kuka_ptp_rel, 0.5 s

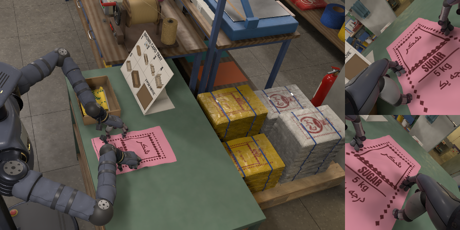R joints 73 35 -93 109 36 -68 76, 537 -69 857, 1 2 -100, 98 17 2, 57, tips 15 11 124, 24 82 125, 6 83 125, -10 40 66, -22 40 59. L joints 89 43 -114 114 37 -59 88, 528 134 856, 2 -2 -100, -99 11 -2, 56, tips 15 -11 124, 24 -83 125, 6 -82 125, -10 -41 66, -21 -39 60. Torso joints 679. Base. Camera 245 -1033 2270, 31 62 -72, 93 -34 11

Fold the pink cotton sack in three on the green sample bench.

R: PTP_REL {A1 0.01, A2 -0.03, A3 0.00, A4 -0.06, A5 0.03, A6 0.03, A7 -0.03}
R: GRIP(56.3)
L: PTP_REL {A1 0.09, A2 0.23, A3 0.01, A4 0.03, A5 0.14, A6 0.12, A7 -0.23}
L: GRIP(56.0)
